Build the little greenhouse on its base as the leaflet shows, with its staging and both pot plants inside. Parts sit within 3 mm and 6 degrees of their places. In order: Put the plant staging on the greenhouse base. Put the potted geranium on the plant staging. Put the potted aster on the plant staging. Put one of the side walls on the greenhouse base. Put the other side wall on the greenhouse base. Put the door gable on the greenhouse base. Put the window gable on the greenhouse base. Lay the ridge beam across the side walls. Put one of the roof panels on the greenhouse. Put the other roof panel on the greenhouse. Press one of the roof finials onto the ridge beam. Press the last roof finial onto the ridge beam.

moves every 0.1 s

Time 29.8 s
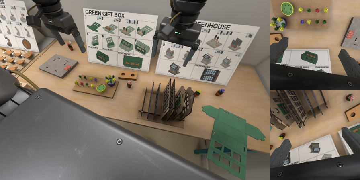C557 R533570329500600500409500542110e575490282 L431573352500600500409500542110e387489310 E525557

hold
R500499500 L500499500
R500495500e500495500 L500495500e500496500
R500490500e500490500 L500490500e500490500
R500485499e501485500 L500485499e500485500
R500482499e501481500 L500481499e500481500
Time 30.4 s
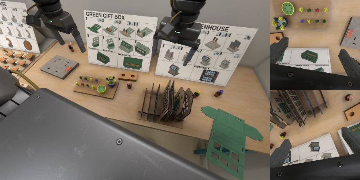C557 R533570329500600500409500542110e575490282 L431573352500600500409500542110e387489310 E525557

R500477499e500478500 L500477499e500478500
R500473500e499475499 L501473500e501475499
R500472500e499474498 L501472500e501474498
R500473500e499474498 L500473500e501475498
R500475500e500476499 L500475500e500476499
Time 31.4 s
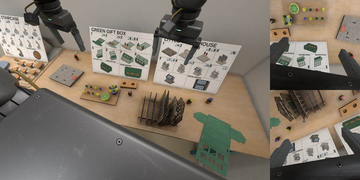C557 R533568329500600500409500542110e574489282 L431572352500600500409500542110e387488309 E525557

R500476500e500477500 L500476500e500477500
R500477500e500476500 L500476500e500477500
R500476500e500476500 L500476500e500476500
R500477500e500477500 L500477500e500476500
R500476500e500477500 L500476500e500476500
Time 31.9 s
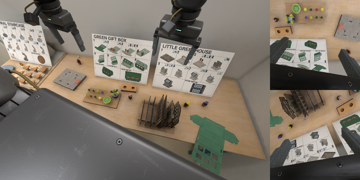C557 R533568329500600500409500542110e574489282 L431572352500600500409500542110e387488309 E525557

R500476499e500476500 L501476500e500477500
R500477499e500477500 L501477499e500477501
R500478500e500477500 L500478499e500477500
R501478500e500478500 L500478500e500477500
R500478500e500478500 L500478500e500478500
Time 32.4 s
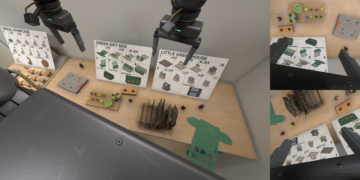C557 R533568329500600500409500542110e574489282 L431572352500600500409500542110e387488309 E525557

R500477500e500477500 L500477500e500478500
R500478500e500477500 L500477499e500478500
R500477500e500477500 L500477500e500477500
R500477499e501477500 L500477500e500477500
R500478499e501478501 L500478500e500477501
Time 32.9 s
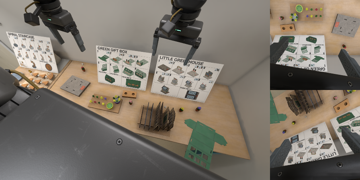C557 R532568329500600500409500542110e574489282 L431572352500600500409500542110e387488309 E525557

R501481500e502479502 L501480500e499479502
R501485500e502482502 L501485499e499482503
R500489500 L500490500
L500495500
hold
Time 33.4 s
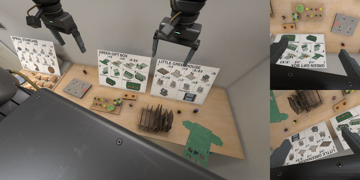C557 R532570329500600500409500542110e575490282 L431573352500600500409500542110e387489310 E525557

hold
hold
hold
B500500504
B500500511
B500500522
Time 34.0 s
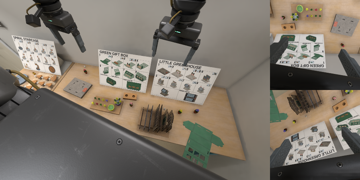C557 R532569329500600500409500542110e574490282 L431573352500600500409500542110e386488310 E525557

L498500499 B500500532
B500500542
B500500549
B500500557
R499499500 L499499499 B500500564
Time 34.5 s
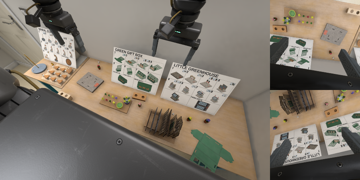C557 R532569329500600500409500542110e575490282 L431573352500600500409500542110e387489309 E525557

B500500570
B500500576
B500500579
L499500499 B500500581
B500500583
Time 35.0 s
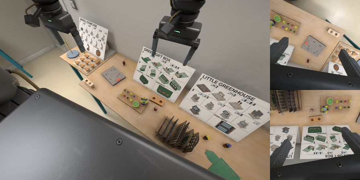C557 R532569329500600500409500542110e574490282 L431573352500600500409500542110e387489309 E525557

R500500499 B500500584
B500500582
L500499499 B500500580
B500500576
B500500571
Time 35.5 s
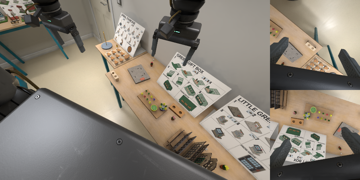C557 R532569329500600500409500542110e574490282 L431573352500600500409500542110e386489309 E525557

B500500565
B500500559
R502499499 B500500551
L502500500 B500500544
B500500535
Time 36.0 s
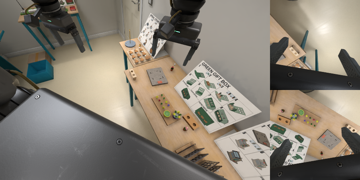C557 R532569329500600500409500542110e575490282 L431573352500600500409500542110e387489309 E525557

L502499500 B500500525
R502500500 L502499500 B500500514
L503499500 B502500505
B512500500
R502501500 B528500499
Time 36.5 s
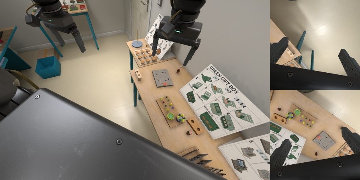C557 R533569329500600500409500542110e575490283 L432572352500600500409500542110e387489311 E525557

B541500500
B545500500
B540500500
B526500500
B509500497
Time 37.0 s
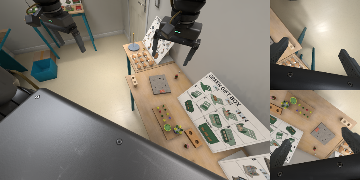C558 R532570328500600499409500542110e573490278 L431573351500600499409500542110e385488305 E525557

B500500488
L494496484 B499500475
R498496489 L498497490 B499500462
B499500449
R509506511 B500500439
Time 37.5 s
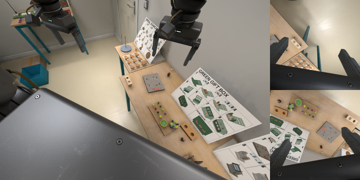C557 R533568330501600501409500542110e576490285 L432572353501600501409500542110e389489313 E525557

L507504512 B501500431
B501500425
B500500422
B499500423
B499500427
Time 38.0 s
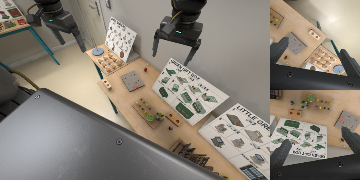C557 R533569329500600500409500542110e575490282 L432573352500600500409500542110e387488310 E525557

B500500432
B501500441
B501500451
B500500463
L498498496 B500500476
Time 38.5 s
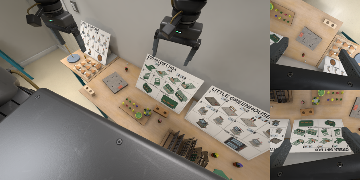C558 R533570329500600500409500542110e575490281 L432573352500600500409500542110e387488309 E525557

R498498496 L498498495
hold
L497501501
hold
hold
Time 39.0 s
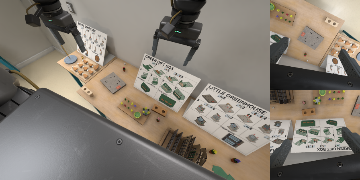C557 R533569329500600500409500542110e575490282 L432573352500600500409500542110e387488309 E525557

hold
L502499498
hold
hold
hold
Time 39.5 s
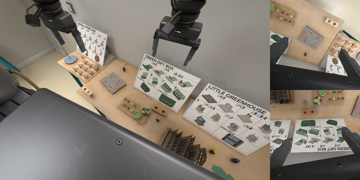C557 R533569329500600500409500542110e575490282 L431573352500600500409500542110e387488310 E525557

hold
hold
L500499499500499500500
L497500500500498499500
L492501503500495498500
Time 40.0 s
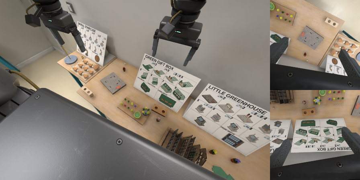C557 R533569329500600500409500542110e574490282 L431573352500600500409500541110e386489310 E525557

L487502505500492497500e489506493
L482503506500489496500
L478505506500487495500e482510489
L475507506500484494500e479514488
L472510507500482493500e477517486
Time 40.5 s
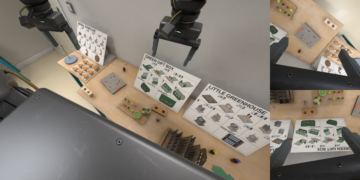C557 R533569329500600500409500542110e575490282 L422575355508600501403508523110e379494305 E525557

L470515506499480492500e475522486
L467519506498479491500
L467524505497479491500e474530488
L468530504496478491500
L470535503494478491500
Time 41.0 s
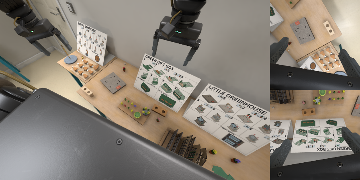C557 R533569329500600500409500542110e575490282 L407585357523597502403523488110e366507299 E525557

L473541501493478490500
L477545500492479490500
L483550499491480491500e485543501
L488553499490482492500e489546506
L494556499489484494500e493547510
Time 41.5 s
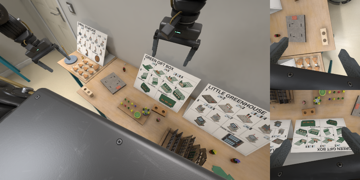C557 R533570329500600500409500542110e575490282 L397608358539592499419534453110e358528298 E525557

L499556499489486495500e498544513
L504554499489487496500e502541516
L507552499489489498500
L509549499489491500500
L510545499489493501500
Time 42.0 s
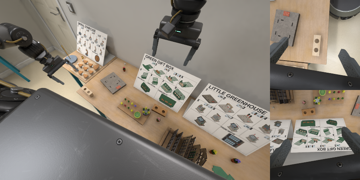C557 R533569329500600500409500542110e575490282 L398633357545589490433527431110e359546307 E525557

L510540502491494502500
L509535503492496504500e514524522
L507530504493497505500e515518523
L506524506494497506500e516508524
L503520507495498507500
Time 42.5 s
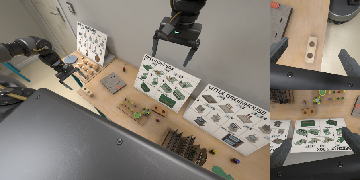C557 R533570329500600500409500542110e575490282 L402651359541589481437513423110e366558318 E525557

L501516507496498507500e515502520
L499513506497499507500
L498509508498499506500e512499515
L497506507499500505500
L497504506499500504500
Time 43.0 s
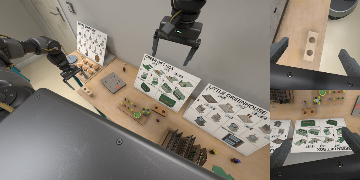C557 R533569329500600500409500542110e575490282 L402656363532592477438503422110e372558326 E525557

L498502504499500504500
L499502502
hold
hold
hold
